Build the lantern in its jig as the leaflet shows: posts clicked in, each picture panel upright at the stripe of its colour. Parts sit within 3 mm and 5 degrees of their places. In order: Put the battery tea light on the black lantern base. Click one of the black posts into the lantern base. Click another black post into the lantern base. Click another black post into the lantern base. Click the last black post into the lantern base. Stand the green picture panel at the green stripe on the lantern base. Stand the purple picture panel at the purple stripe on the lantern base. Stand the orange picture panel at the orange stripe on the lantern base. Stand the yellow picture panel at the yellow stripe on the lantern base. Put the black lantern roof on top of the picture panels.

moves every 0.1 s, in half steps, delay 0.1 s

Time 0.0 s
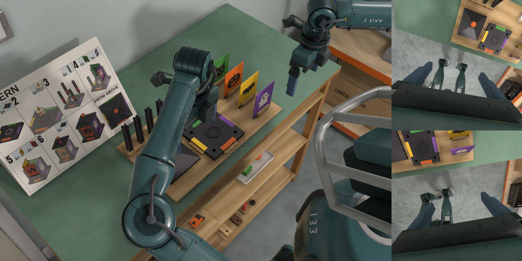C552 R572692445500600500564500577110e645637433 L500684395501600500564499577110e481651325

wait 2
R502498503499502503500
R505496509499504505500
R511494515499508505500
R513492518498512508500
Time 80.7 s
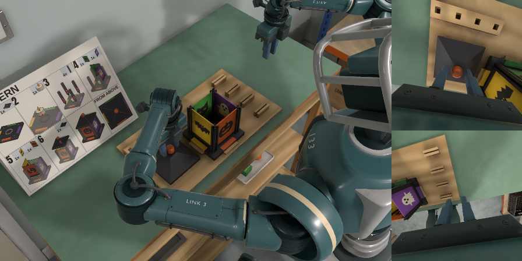C552 R557713496500600501570499572022e632671497 L481746428501600500570499571039e470683353

hold
hold
hold
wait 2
L500476500
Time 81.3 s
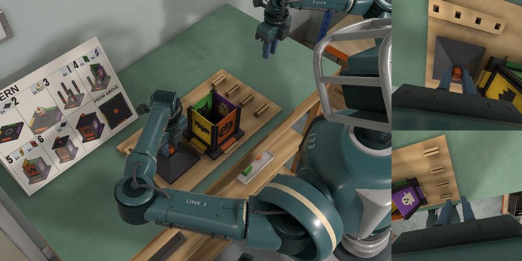C552 R557714496500600501570499572022e632671497 L481747428501600500570499571023e470684353

L500448500
L500420500
L502406499
L502398499
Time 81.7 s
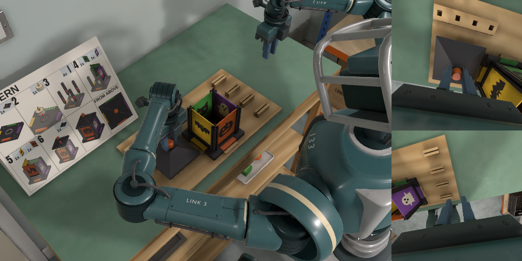C552 R557714496500600501570499572022e632671497 L481737428501600500570499571023e470680353

L504398502
L518404515
L536416528e516454537
L559444542e522462550
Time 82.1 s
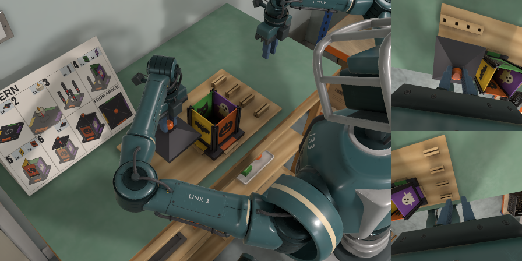C552 R557713496500600501570499572022e632671497 L483715429501600500570499571023e471671355

L574470552e527474563
L581490557
L582498559
L582502559502502499500
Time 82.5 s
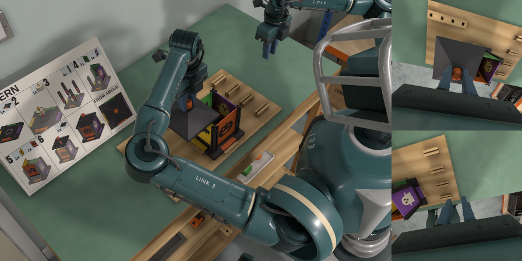C552 R557714496500600501570499572022e632671497 L497707439501600500570500571023e477664368

L577504555
L555514540
L532524523
L512520509
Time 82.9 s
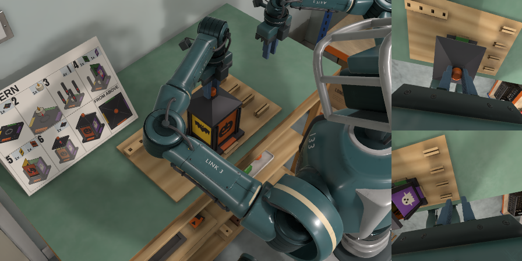C552 R557714496500600501570499572022e632671497 L513709450501600500571499571023e484664381

hold
hold
hold
L500502500
L497506499
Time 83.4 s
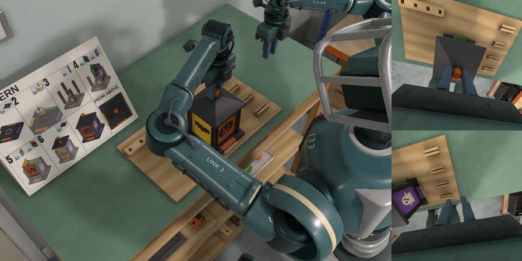C552 R557713496500600501570499572022e632671497 L514711452501600500571499571023e485665382

L497508499
L497508499
L500510500
L500510500
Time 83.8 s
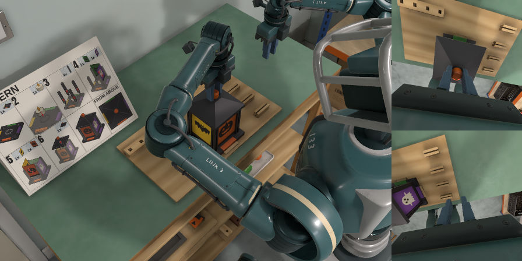C552 R557714496500600501570499572022e632671497 L514713452501600500571499571023e485666382

L500510500
L500508500
L500506500
hold
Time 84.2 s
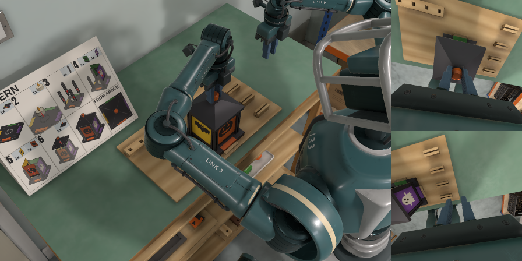C552 R557714496500600501570499572022e632671497 L514715452501600500571499571023e484667382

hold
L500504500500500500515
L500504500500500500508
hold
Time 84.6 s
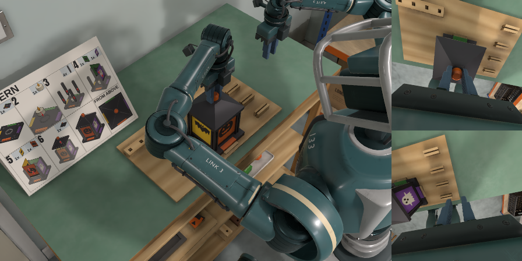C552 R557714496500600501570499572022e632671497 L514715452501600500571499571027e484667383

hold
L500486500500500500509
L500466500
L500440496
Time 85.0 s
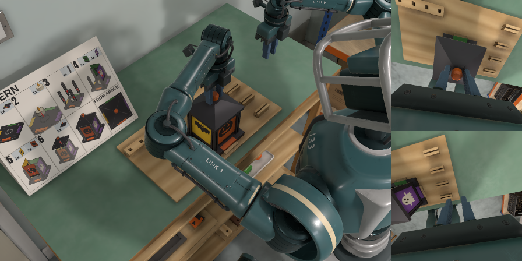C552 R557714496500600501570499572022e632671497 L514714452501600500571499571036e485667382

L497422490
L490422474
L477438448
L467460427e466476429
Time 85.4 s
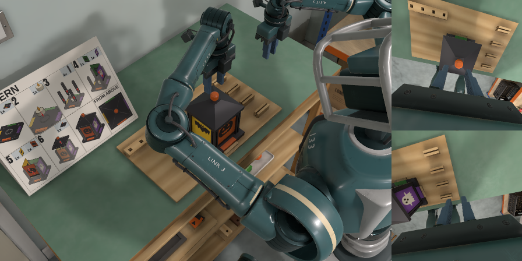C552 R557714496500600501570499572022e632671497 L513700449501600500571499571040e485660380

L461476416e466468413
L462484413500500500500e467478410
L466488416e470494416
L470490427
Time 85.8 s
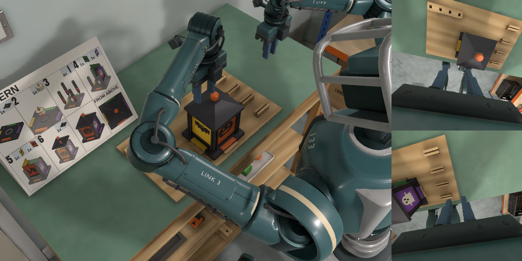C552 R557713496500600501570499572022e632670497 L506693432501600501571499571040e478655363

L476492447
L486494467
hold
hold
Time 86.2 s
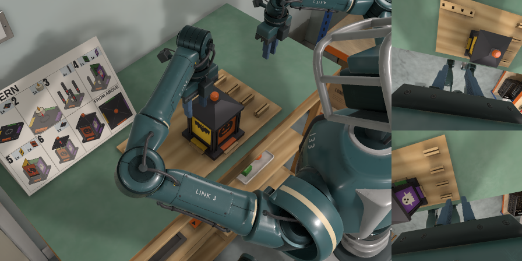C552 R557714496500600501570499572022e632670497 L501691420501600501571499571040e475656351

hold
hold
hold
hold
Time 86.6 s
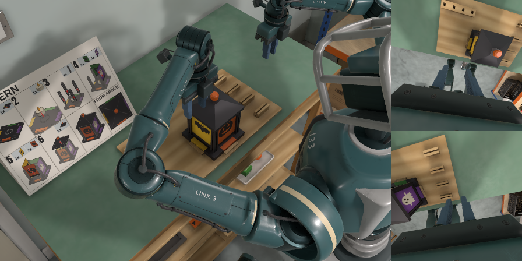C552 R557714496500600501570499572022e632670497 L500691419501600500571499571040e475656351

hold
hold
hold
hold
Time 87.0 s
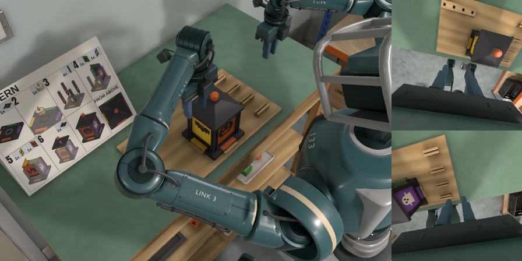C552 R557713496500600501570499572022e632670497 L500691419501600500571499571040e475656351

hold
